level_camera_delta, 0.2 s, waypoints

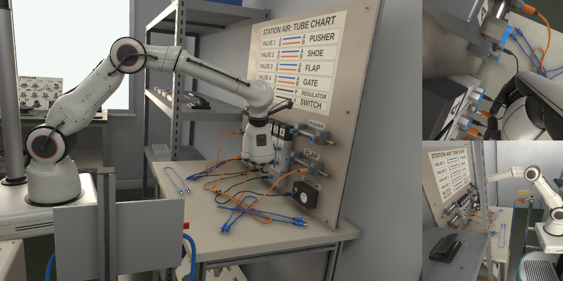R 205 329 1067, 0 61 79, 17 78 -60, 0, tips 23 54 155, 26 79 157, 9 64 89, -14 61 80, -31 59 72. Base. Camera 1311, 2 24 97, 100 -8 0

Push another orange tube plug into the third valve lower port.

R503499501500500500501t504518490i504481488m500500500r500500501l501500500 B500500500
